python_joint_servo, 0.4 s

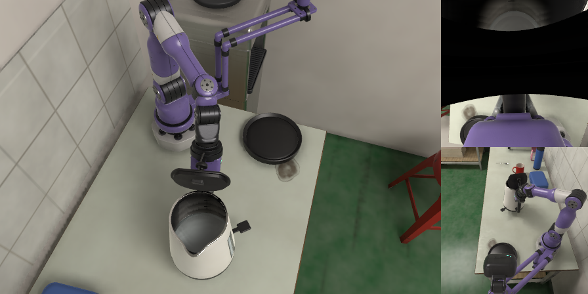R joints -6 -6 121 22 40 21, 316 -48 170, 39 -25 -89, -54 -84 0, 3. Camera 646 -172 924, -48 24 -84, 45 89 0
arm.servo_j([-0.106, -0.096, 2.120, 0.392, 0.694, 0.359])
arm.gripper.move(0.003)

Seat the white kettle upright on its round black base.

arm.servo_j([-0.127, -0.126, 2.147, 0.410, 0.663, 0.361])
arm.gripper.move(0.000)
